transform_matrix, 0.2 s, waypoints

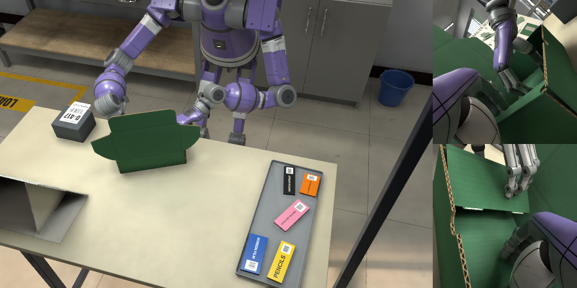R 565 -156 817, 1 0 -100, 28 96 0, 42, tips 15 19 124, 21 75 125, 4 76 125, -12 76 122. L 517 -26 855, 47 -10 -88, -62 67 -41, 54, tips 15 -15 125, 21 -84 125, 4 -84 125, -12 -81 121. Base. Camera 1414 398 1916, -64 -20 -74, -28 96 -2
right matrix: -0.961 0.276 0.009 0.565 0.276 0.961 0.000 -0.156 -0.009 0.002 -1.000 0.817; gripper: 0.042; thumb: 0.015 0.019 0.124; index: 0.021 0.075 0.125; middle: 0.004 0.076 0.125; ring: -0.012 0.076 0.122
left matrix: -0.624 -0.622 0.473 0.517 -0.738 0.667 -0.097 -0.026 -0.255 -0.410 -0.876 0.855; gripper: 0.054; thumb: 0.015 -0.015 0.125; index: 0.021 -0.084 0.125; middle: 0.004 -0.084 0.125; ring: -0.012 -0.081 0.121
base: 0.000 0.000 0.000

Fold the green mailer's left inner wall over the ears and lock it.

right matrix: -0.962 0.273 0.005 0.564 0.273 0.962 -0.004 -0.156 -0.006 -0.003 -1.000 0.814; gripper: 0.045; thumb: 0.014 0.017 0.124; index: 0.021 0.077 0.125; middle: 0.004 0.076 0.126
left matrix: -0.664 -0.616 0.423 0.520 -0.687 0.726 -0.020 -0.022 -0.295 -0.304 -0.906 0.849; gripper: 0.045; thumb: 0.015 -0.019 0.124; index: 0.020 -0.078 0.125; middle: 0.004 -0.079 0.125; ring: -0.013 -0.077 0.122
